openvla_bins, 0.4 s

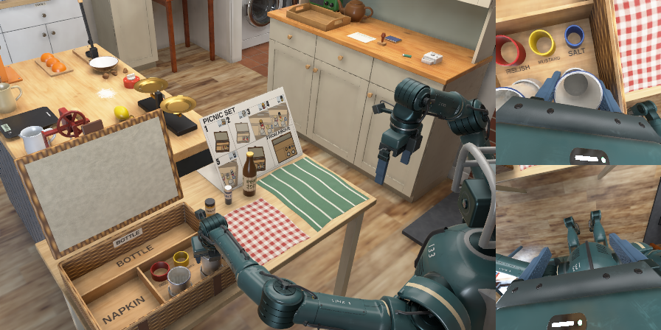R 364 9 1119, -1 80 60, 72 -41 57, 110. L -112 277 1342, -10 54 83, 97 -14 21, 65. Base. Camera 1102, 1 -80 -60

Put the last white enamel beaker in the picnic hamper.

128 128 128 128 128 128 255 128 143 139 128 128 128 130 128 128 128
